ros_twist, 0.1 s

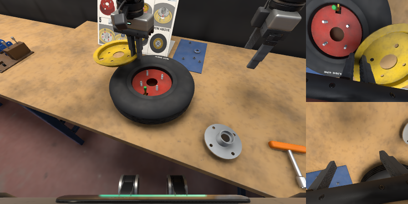R 461 -301 181, 0 -1 -100, -94 34 0, 96. L 505 57 152, -1 0 -100, 40 92 -1, 13. Base. Head 0 54. Camera 114 0 408, 59 0 -81, 0 -100 0

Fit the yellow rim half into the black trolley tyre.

right_twist: {linear: {x: 0.000, y: 0.000, z: 0.000}, angular: {x: 0.00, y: 0.00, z: 0.00}}
right_gripper: {position: 0.096}
left_twist: {linear: {x: -0.018, y: -0.221, z: 0.007}, angular: {x: 0.03, y: 0.00, z: 1.47}}
left_gripper: {position: 0.000}
cmd_vel: {linear: {x: 0.000, y: 0.000}, angular: {z: 0.00}}
head: {pan: 0.00, tilt: 0.00}
